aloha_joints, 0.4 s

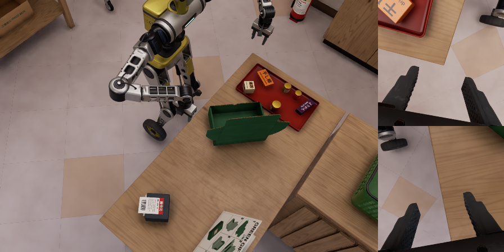R joints 116 81 -122 125 -90 83 -48, 335 -336 985, 0 0 -100, 100 0 0, 60. L joints 106 72 -113 115 -89 81 -48, 381 326 980, 0 0 -100, -100 0 0, 60. Torso joints 459. Base. Camera 758 -997 2448, -23 38 -90, 81 59 5
[1.845, 1.262, -1.970, 2.006, -1.551, 1.414, -0.845, 0.54, 2.024, 1.416, -2.130, 2.174, -1.575, 1.443, -0.830, 0.55, 0.459, 0.000, 0.000, 0.000]

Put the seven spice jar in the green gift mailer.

[1.846, 1.265, -1.970, 2.010, -1.554, 1.413, -0.844, 0.54, 2.023, 1.417, -2.130, 2.175, -1.576, 1.443, -0.830, 0.55, 0.459, 0.094, -0.007, -0.144]
